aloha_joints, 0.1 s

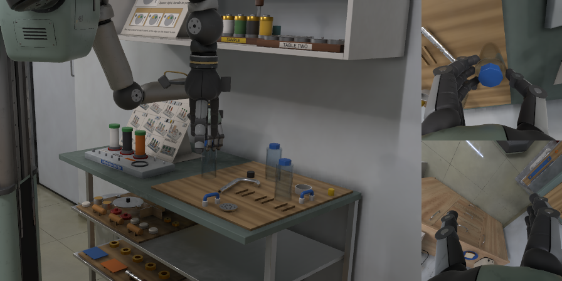R joints 116 53 -126 116 -70 7 59, 468 -301 363, 0 0 -100, 0 100 0, 126, tips 0 -75 145, 23 74 147, 0 74 147, -23 74 147. L joints 15 8 48 82 -38 -99 -71, 444 531 139, 0 0 -100, -49 87 0, 54, tips 0 34 145, 23 -30 146, 0 -37 147, -23 -30 146. Torso joints 945. Base. Camera 535 -1371 614, -4 97 -23, 100 5 2
[0.255, 0.135, 0.838, 1.431, -0.658, -1.730, -1.247, 0.43, 0.000, 0.034, 0.145, 0.023, -0.030, 0.146, 0.000, -0.037, 0.147, -0.023, -0.030, 0.146, 2.032, 0.931, -2.206, 2.025, -1.227, 0.131, 1.031, 1.00, 0.000, -0.075, 0.145, 0.023, 0.074, 0.147, 0.000, 0.074, 0.147, -0.023, 0.074, 0.147, 0.945, 0.000, 0.000, 0.000]

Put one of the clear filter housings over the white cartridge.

[0.236, 0.108, 0.847, 1.530, -0.652, -1.752, -1.222, 0.31, 0.000, 0.020, 0.141, 0.023, -0.024, 0.145, 0.000, -0.021, 0.144, -0.023, -0.026, 0.145, 2.033, 0.932, -2.206, 2.027, -1.227, 0.130, 1.031, 1.00, 0.000, -0.075, 0.145, 0.023, 0.074, 0.147, 0.000, 0.074, 0.147, -0.023, 0.074, 0.147, 0.945, 0.000, 0.000, 0.000]
